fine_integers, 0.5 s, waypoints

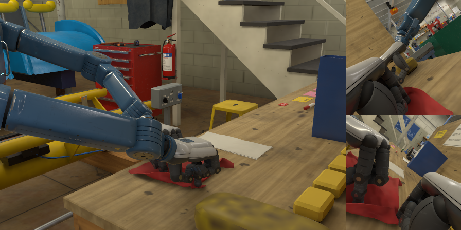R 850 -467 878, 28 21 -94, 76 55 35, 0, tips 30 63 114, 24 68 177, 9 62 106, -14 57 94, -32 55 85. L 763 -393 876, 23 -54 -81, -32 74 -59, 0, tips 30 -63 114, 24 -68 177, 9 -62 105, -14 -57 94, -31 -55 85. Camera 681 -1382 1345, 10 96 -28, 99 -11 -1
84956,-46740,87841,13347,26233,4763,0,2980,6292,11435,2444,6775,17670,911,6183,10593,-1410,5670,9382,-3157,5483,8497,76310,-39262,87582,-5844,28214,-9218,0,2973,-6290,11417,2442,-6779,17679,880,-6196,10549,-1417,-5682,9412,-3143,-5523,8512

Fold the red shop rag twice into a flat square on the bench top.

86083,-48689,87640,13348,26228,4743,0,2973,6283,11426,2442,6883,17673,913,6184,10584,-1408,5671,9371,-3152,5485,8487,76373,-39238,87207,-5859,28223,-9169,0,3038,-6371,11475,2396,-6765,17655,864,-6161,10603,-1415,-5683,9402,-3183,-5456,8479
